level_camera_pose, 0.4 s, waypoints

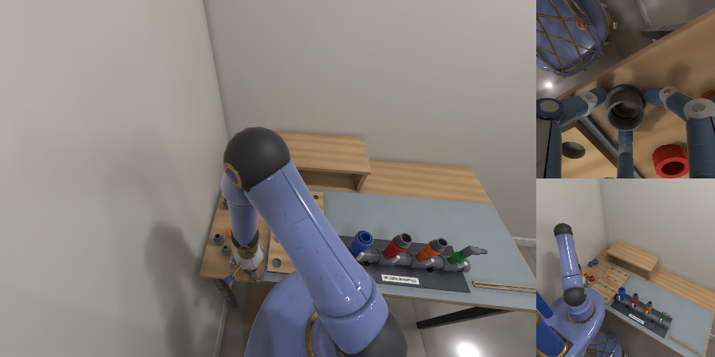R -61 823 260, 0 100 1, -42 -1 91, 49, tips 0 -33 147, 28 16 147, -28 16 146. Base. Camera 843, 0 79 62, 100 0 0
R485706315500600501458499591049t500500500i500500500m500500500 B500500500

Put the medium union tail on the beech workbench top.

R491687318500600501455499589049
